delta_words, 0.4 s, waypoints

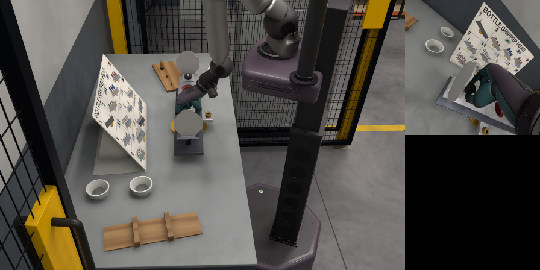R -50 864 1142, 0 100 0, -100 0 2, 16, tips 15 24 124, 15 67 125, 6 45 63, -10 43 56, -22 42 51. Base. Camera 1033, 0 63 77, 100 0 0

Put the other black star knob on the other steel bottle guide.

R down 6 away 1 close 15t501512498i502488497m500500500r500499500l500500500 B500500500
